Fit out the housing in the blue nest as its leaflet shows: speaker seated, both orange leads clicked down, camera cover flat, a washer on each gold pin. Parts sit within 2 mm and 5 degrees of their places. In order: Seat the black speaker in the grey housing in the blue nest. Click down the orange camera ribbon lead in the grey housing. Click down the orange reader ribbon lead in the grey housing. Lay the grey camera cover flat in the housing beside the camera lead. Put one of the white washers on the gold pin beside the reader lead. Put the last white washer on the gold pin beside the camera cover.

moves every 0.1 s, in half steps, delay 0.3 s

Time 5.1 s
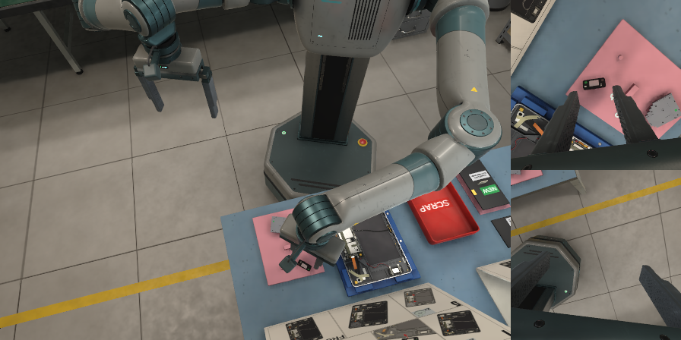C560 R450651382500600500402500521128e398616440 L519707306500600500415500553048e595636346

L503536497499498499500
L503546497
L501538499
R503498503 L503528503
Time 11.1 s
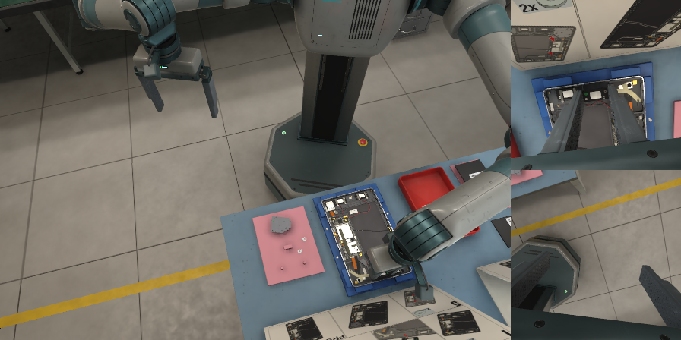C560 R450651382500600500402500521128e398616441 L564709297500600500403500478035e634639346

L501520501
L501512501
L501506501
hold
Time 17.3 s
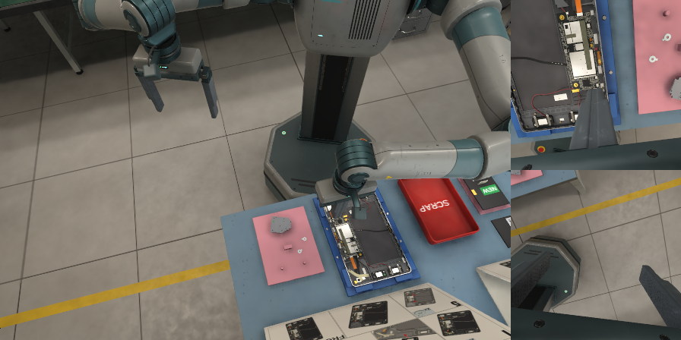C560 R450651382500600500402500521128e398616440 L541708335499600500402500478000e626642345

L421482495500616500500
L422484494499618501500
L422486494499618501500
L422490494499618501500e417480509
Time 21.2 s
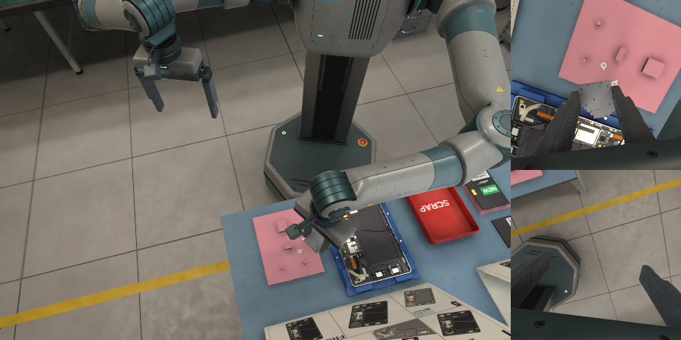C560 R450651382500600500402500521128e398616440 L527704314497600499426498567045e610636344

L574532450503418503500
L546530470501448501500
L523518487
hold
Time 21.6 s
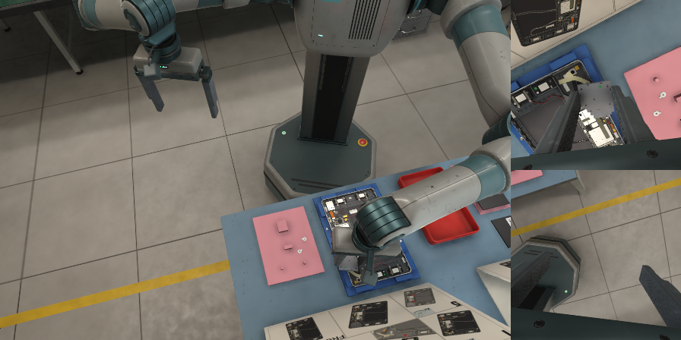C560 R450651382500600500402500521128e398616440 L546706301495600499400495501045e623638344

hold
hold
L503504500
L503512500499498499500
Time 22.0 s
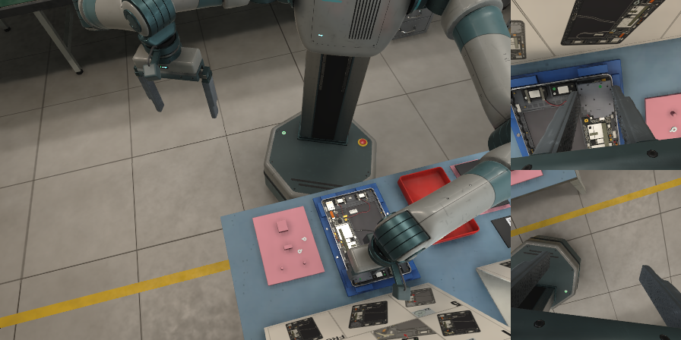C560 R450651382500600500402500521128e398616441 L552711297495600499403495478045e627641345

L503516500
L501514501
L501508501
L501506501
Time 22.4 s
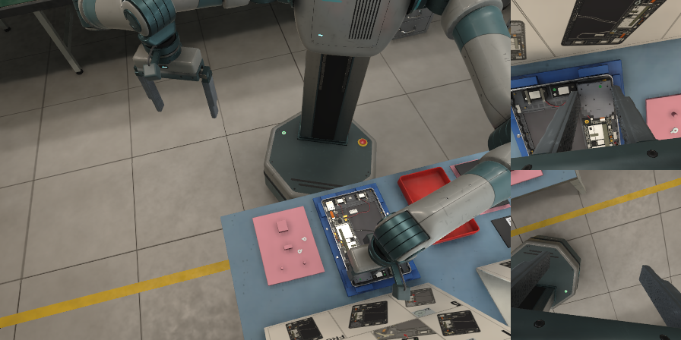C560 R450651382500600500402500521128e398616441 L552712297495600499403495478045e627641345

hold
hold
hold
L503498503501500501505
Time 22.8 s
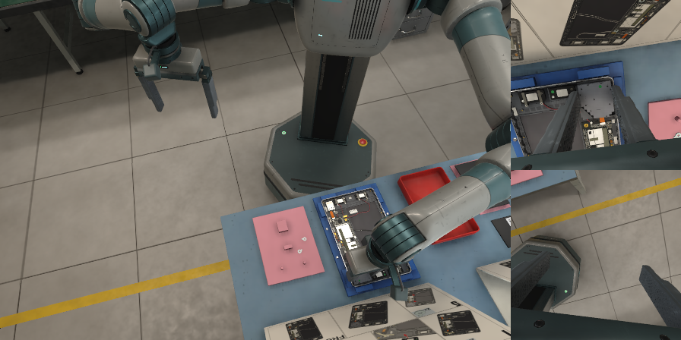C560 R450651382500600500402500521128e398616441 L552714297496600498403495477045e626642345

hold
hold
L503490500
L503480500499500499500
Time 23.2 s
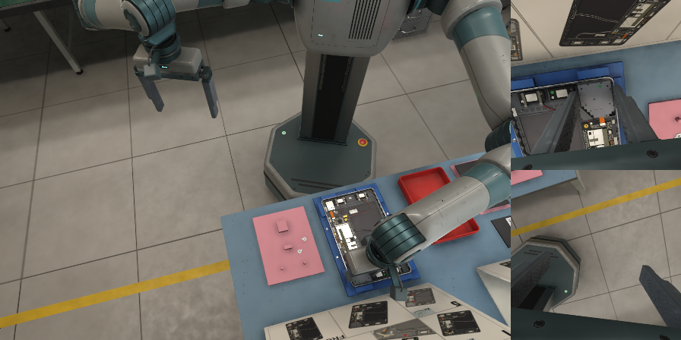C560 R450651382500600500402500521128e398616441 L552714297495600499403495477050e626643345

L504464502500500494500
L504458504502500490500
L504466504
L504482502500500494500
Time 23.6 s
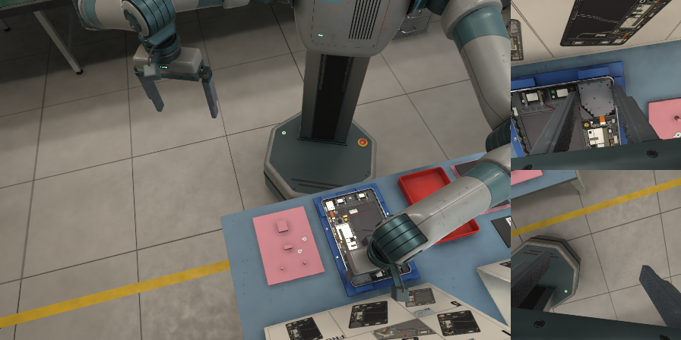C560 R450651382500600500402500521128e398616441 L552713297495600499403495477050e626642345

hold
hold
hold
L471496515500490500467
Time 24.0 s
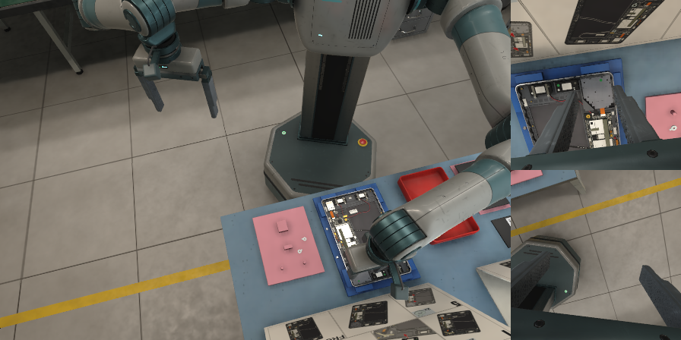C560 R450651382500600500402500521128e398616441 L552708297500600500403500477050e624639344

L436492530501480501500e446494497
L395492548501468501500
L375494555500462500500
L365506562500458500500
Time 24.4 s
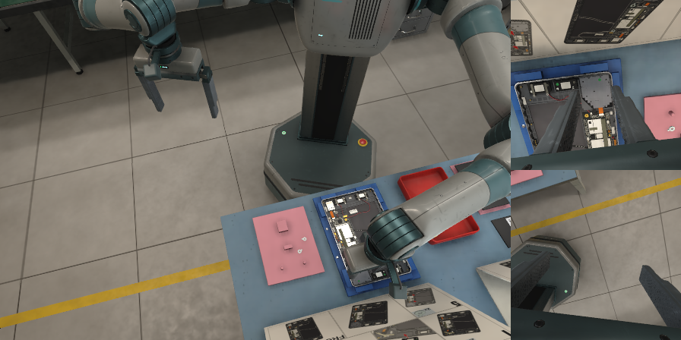C560 R450651382500600500402500521128e398616441 L550707298500600500403500474030e623638344

L372518558500460500500
L404532545499468501500
L440538529499480501500
L474530515499490501500
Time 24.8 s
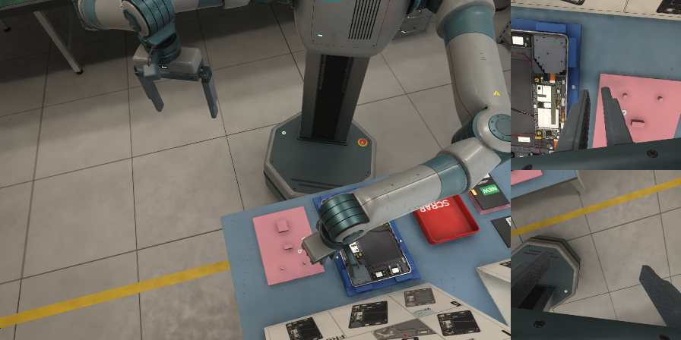C560 R450651382500600500402500521128e398616441 L528707307500600501412501453017e607638344

hold
hold
hold
L503508500
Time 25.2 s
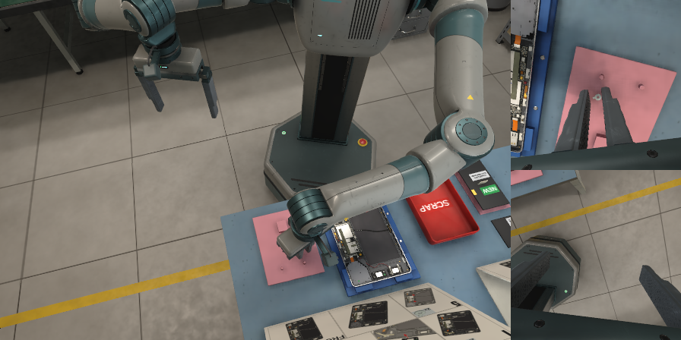C560 R450651382500600500402500521128e398616440 L517713312500600500418500442017e595643347

L503516500
L503522500
L503518503e494506502
L503510503
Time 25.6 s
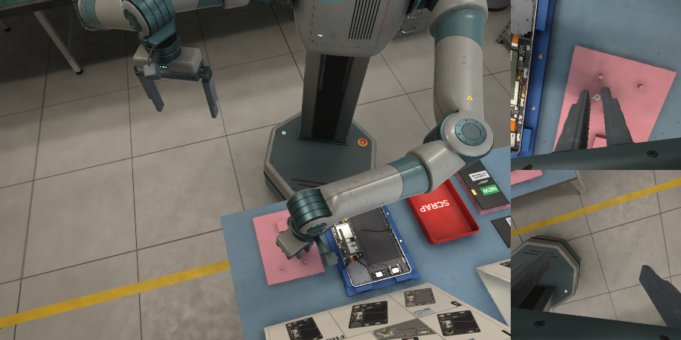C560 R450651382500600500402500521128e398616440 L517714312500600500418500442017e595643347

hold
hold
hold
L501504501500502500497
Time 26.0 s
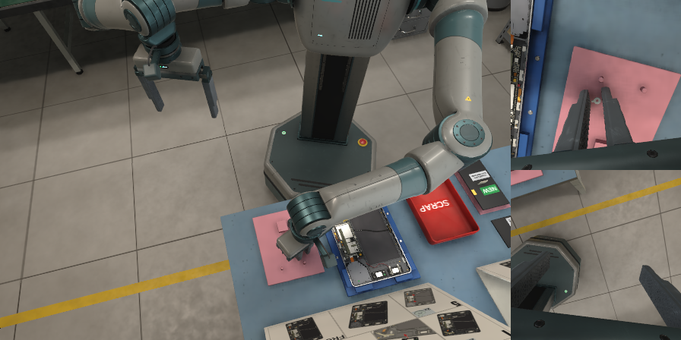C560 R450651382500600500402500521128e398616440 L517717312500600500418500443017e595644347

hold
L503504503500500500497
hold
hold
hold
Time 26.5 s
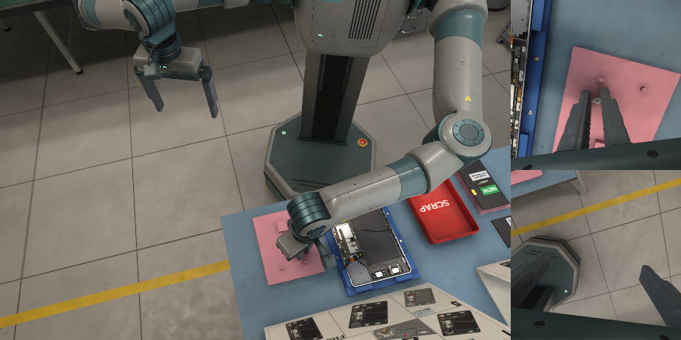C560 R450651382500600500402500521128e398616440 L517717312500600500418500443015e595644347

L503490503
L505474503500506500496
L512462508500540500509
L522460515500576500500
L529470520500604500500e533480492
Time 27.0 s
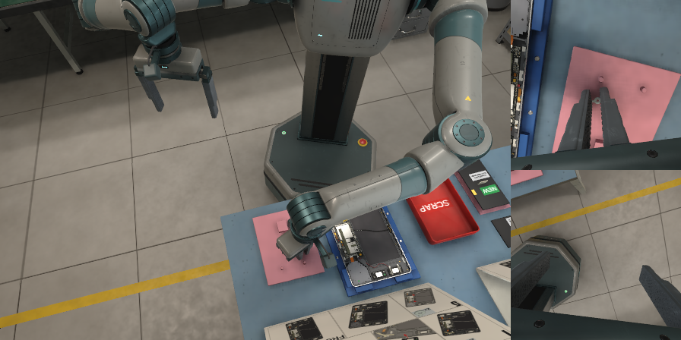C560 R450651382500600500402500521128e398616440 L517717312500600500418500443013e595644347

L531478523500614500500e536482492
L533486522500618500509e533484492
L531488523501620499500
L533490522501620499509
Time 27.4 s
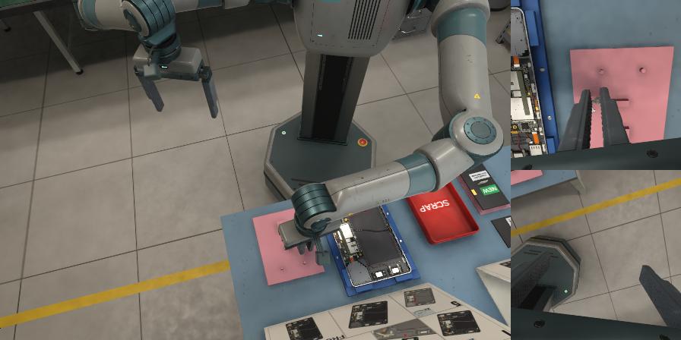C560 R450651382500600500402500521128e398616440 L519711314500600499403500476013e599641346

L531490523501618499500
L531492523500618500500
L531492523500618500500e533492498
L533494522500618500500e533490498
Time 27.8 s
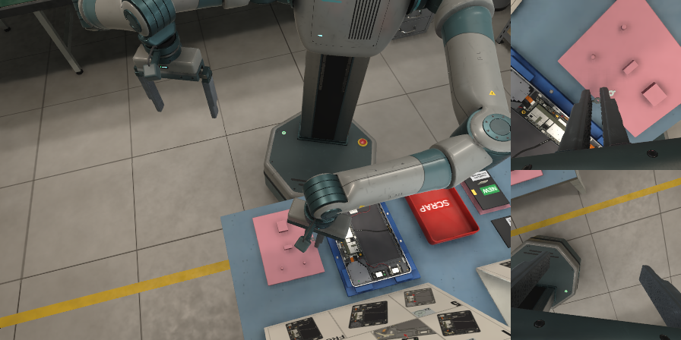C560 R450651382500600500402500521128e398616440 L525709317500600500412500547013e606638344

L531496523501618499500e531490499
L531498523500620500500e527490497
L531496523500620500500
L533496522500618500500
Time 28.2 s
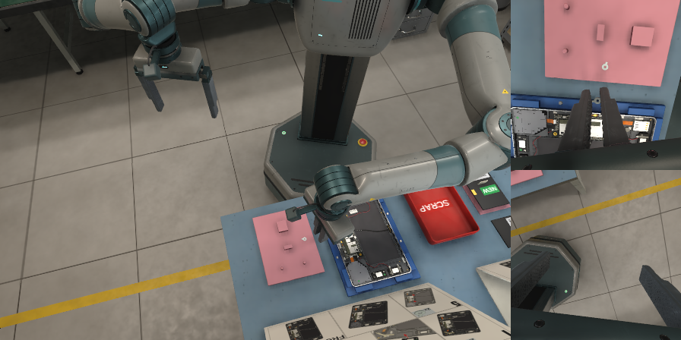C560 R450651382500600500402500521128e398616440 L530708321500600499465500594013e613637344

L533498522501618499500
L533500522500618500500
L531500523500618500500e531494502
L531500523500618500500
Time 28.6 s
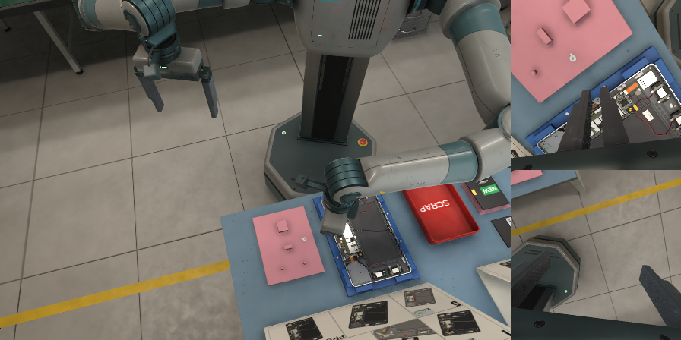C560 R450651382500600500402500521128e398616440 L535707325500600500536501593013e619635344

L531502523500618500500
L531506523500620500500
L533506522500620500500
L531508523500620500500e530498503
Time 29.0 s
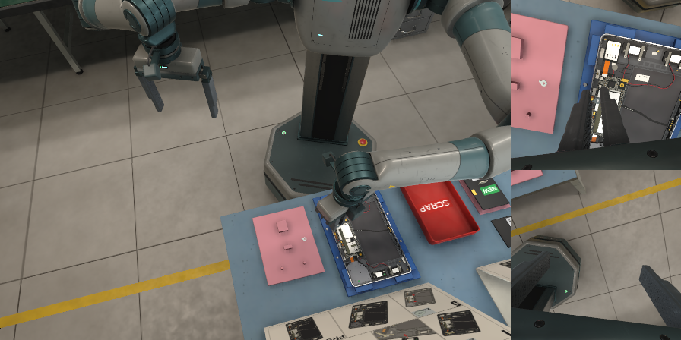C560 R450651382500600500402500521128e398616441 L541708329500600500593500537013e626634344

L530512522500616500500e530498503
L527518519500602500500e521502503
L522524515501582499500
L515518511501550499500
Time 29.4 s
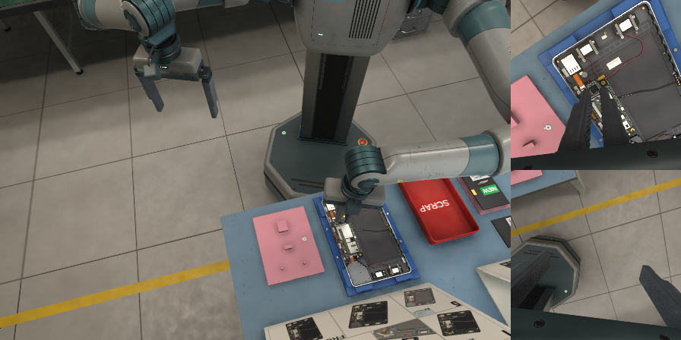C560 R450651382500600500402500521128e398616441 L546709332500600500597500474013e630634344

L508510506500524500500
hold
hold
hold
